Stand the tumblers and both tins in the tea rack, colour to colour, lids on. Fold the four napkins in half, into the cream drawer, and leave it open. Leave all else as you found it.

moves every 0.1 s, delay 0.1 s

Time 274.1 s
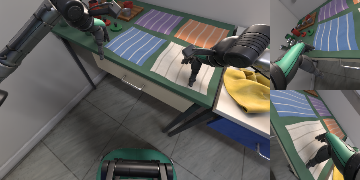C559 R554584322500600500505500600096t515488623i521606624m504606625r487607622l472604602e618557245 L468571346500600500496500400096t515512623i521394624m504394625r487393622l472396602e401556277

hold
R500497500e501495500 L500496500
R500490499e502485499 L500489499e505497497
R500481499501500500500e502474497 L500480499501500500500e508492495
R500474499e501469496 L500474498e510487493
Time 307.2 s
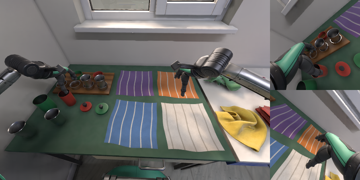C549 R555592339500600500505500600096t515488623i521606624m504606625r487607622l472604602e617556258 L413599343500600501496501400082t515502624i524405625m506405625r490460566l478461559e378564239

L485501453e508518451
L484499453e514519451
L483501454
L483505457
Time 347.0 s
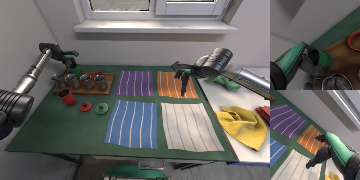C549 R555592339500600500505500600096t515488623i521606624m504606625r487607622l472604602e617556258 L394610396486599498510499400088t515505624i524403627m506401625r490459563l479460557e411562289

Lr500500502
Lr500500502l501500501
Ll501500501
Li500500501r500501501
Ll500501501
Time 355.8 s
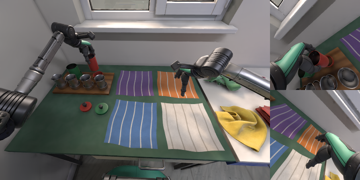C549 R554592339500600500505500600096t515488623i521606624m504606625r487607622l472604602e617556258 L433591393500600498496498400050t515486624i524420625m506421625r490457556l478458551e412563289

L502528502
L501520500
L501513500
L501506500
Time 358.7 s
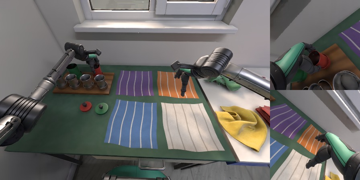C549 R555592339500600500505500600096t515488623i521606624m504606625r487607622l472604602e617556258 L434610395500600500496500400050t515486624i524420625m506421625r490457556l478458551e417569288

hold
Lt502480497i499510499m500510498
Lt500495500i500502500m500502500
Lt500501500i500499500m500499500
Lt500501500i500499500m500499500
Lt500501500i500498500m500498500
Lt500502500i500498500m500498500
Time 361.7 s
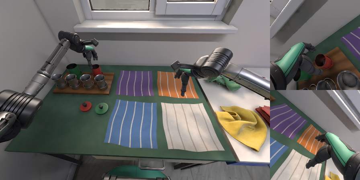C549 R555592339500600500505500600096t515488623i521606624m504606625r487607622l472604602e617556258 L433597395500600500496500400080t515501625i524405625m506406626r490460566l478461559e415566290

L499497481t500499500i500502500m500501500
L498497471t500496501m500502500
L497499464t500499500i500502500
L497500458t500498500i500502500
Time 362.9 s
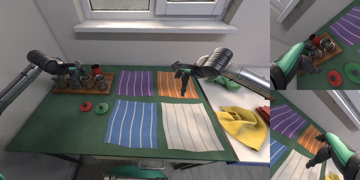C549 R555592339500600500505500600096t515488623i521606624m504606625r487607622l472604602e617556258 L429598350500600501496501400058t515491624i524418625m506417625r490460566l479461559e388572255

L497519460t500495500i500505500m500505500
L498523468t500495500
L498526477t500496500
L498526486t500496500i500502500m500502500r500500499
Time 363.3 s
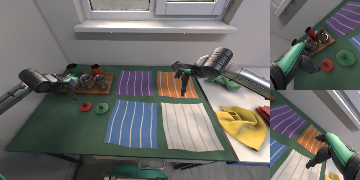C549 R555592339500600500505500600096t515488623i521606624m504606625r487607622l472604602e617556258 L428606335501600501496501400047t515485624i524423625m506423625r490460566l479461559e380567240

L499523493t500490499i500506499m500506499r500500497l500500498
L500518497t500499500i500501500m500501500r499500500l500501500
L501512499i500498500m500498500r500500501l500500501
L501506500
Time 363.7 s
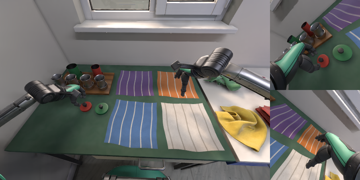C549 R555592339500600500505500600096t515488623i521606624m504606625r487607622l472604602e617556258 L428615332500600500496500400039t515480624i524426625m506426625r490460565l479461559e380568235

hold
hold
hold
L500502500i500501500m500501500
L501506500t500499500m500502500
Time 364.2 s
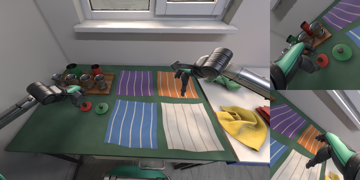C549 R555592339500600500505500600096t515488623i521606624m504606625r487607622l472604602e617556258 L428616332500600500496500400043t515482624i524424625m506424625r490460566l479461560e381569235

L501510500t500495500i500502500
L501512500t500498500
L501514499t500496500i500502500m500502500
L500514499t500493499i500504500m500504500r500500497l500500497
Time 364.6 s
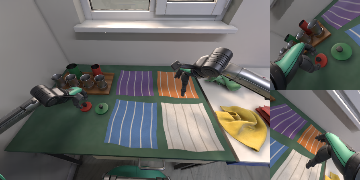C549 R555592339500600500505500600096t515488623i521606624m504606625r487607622l472604602e617556258 L428620332501600500496500400039t515479624i524426625m506426625r490460566l479461560e382570235

L500511499t500499500i500501500m501500500r499500500l500501500
L500507500t500503500m500499500r500500501l500500501
Lm500499500
hold
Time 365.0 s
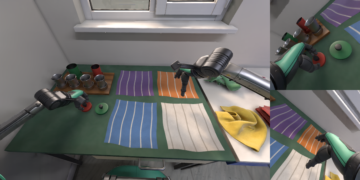C549 R555592339500600500505500600096t515488623i521606624m504606625r487607622l472604602e617556258 L428624332500600500496500400036t515478624i524427625m506427625r490460566l478461560e383572234

hold
Lt500498500i500502500m500502500
Lt500495500i500504500m500504500
Li500504500m500504500
Lt500496500i500504500m500504500
Lt500497500i500504500m500504500
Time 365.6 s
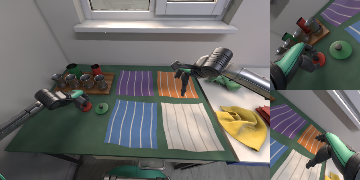C549 R555592339500600500505500600096t515488623i521606624m504606625r487607622l472604602e617556258 L428624332500600500496500400030t515475624i524431625m506430625r490460566l479461560e383572234

Lt500497500i500504500m500504500
Lt500497500i500504500m500504500
Lt500496500i500504500m500504500
Li500504500m500504500
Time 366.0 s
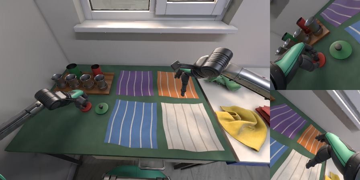C549 R555592339500600500505500600096t515488623i521606624m504606625r487607622l472604602e617556258 L428624332500600500496500400022t515472624i524435625m506435625r490460566l479461560e383572234

Lt500496500i500505500m500504500
Lt499501500i499500500m500502500
Lt500490497i499505498m500504498r500500499l500500499
Lt502478492i498510496m500509495r500500497l501500497
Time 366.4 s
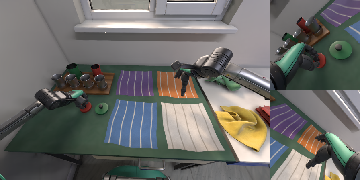C549 R555592339500600500505500600096t515488623i521606624m504606625r487607622l472604602e617556258 L428624332500600500496500400017t515471624i523438626m506439625r490460566l478461560e383572234

Lt504470487i498514494m499513493
Li498514495r500500497l501500497
Lr500500497
L500496500t503473489i498515495m500513494r500500497l500500498
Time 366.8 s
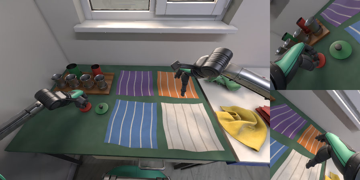C549 R555592339500600500505500600096t515488623i521606624m504606625r487607622l472604602e617556258 L428624332500600500496500400012t516467623i524439625m505440624r490460563l479461556e383572234

L500490500r500500497l500500498
L500482500
L499475499t502473489r500499497l500499498
L499468501
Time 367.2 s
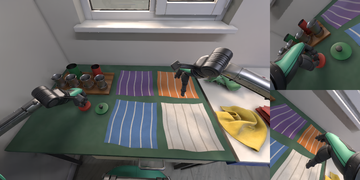C549 R555592339500600500505500600096t515488623i521606624m504606625r487607622l472604602e617556258 L428619332500600500496500400012t516467623i524440625m505440624r490460559l479461554e382571235

L500462506
L501460514r499499499l500499498
L502462523
L503467531
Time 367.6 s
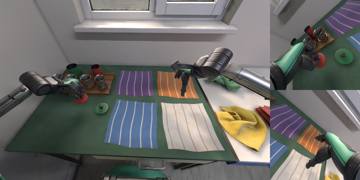C549 R555592339500600500505500600096t515488623i521606624m504606625r487607622l472604602e617556258 L428605336500600501496501400012t516467623i525440625m505440624r490459557l478459552e380567239

L504469536r500499499
L503473539
L503479540
L504487541
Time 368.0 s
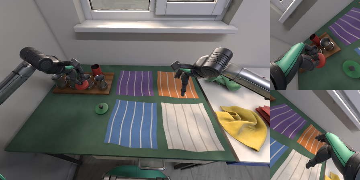C549 R555592339500600500505500600096t515488623i521606624m504606625r487607622l472604602e617556258 L430593350500600500495500400012t516467623i525440625m505440624r490458556l478459551e385570254

L505495543
L505499544
L504501545
L504500545
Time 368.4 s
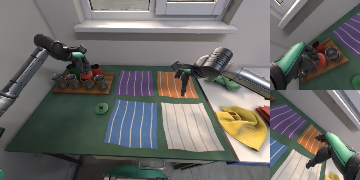C549 R555592339500600500505500600096t515488623i521606624m504606625r487607622l472604602e617556258 L432591368501600499495499400012t516467623i525440625m505440624r490458556l478459551e395571269

L504499547
L503498545
L501499541
L500503531
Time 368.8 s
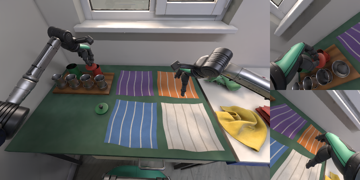C549 R555592339500600500505500600096t515488623i521606624m504606625r487607622l472604602e617556258 L433590386501600499495499400012t516467623i525440625m505440624r490458556l478459551e407568283

L499508520i496515494r500499499l500499500
L499512511
L499512504
L500508501
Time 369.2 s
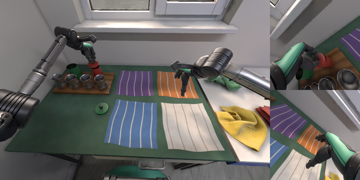C549 R555592339500600500505500600096t515488623i521606624m504606625r487607622l472604602e617556258 L433593394501600500495500400012t516467623i523439625m505440624r490457556l478458551e413564289

hold
hold
hold
L500500500501500499500
L501501501502500499500
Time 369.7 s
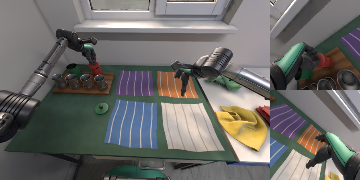C549 R555592339500600500505500600096t515488623i521606624m504606625r487607622l472604602e617556258 L433595394500600500496500400012t516467623i523439625m505440624r490457556l478458551e414565289

L501502501502500499500
L501502501502500499500
L501503501502500498500t501474489
hold
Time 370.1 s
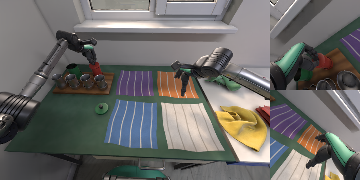C549 R555592339500600500505500600096t515488623i521606624m504606625r487607622l472604602e617556258 L434596394502600503495503400012t516467623i523439625m505440624r490457556l478458551e413566288

L501502500501500499500
L500500500
hold
hold
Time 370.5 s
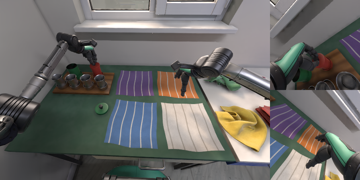C549 R555592339500600500505500600096t515488623i521606624m504606625r487607622l472604602e617556258 L434597394503600504495504400012t515467623i523439625m505440624r490457556l478458551e413567287

hold
L500500500
L501501500
L501503500
L501503500
L500503500
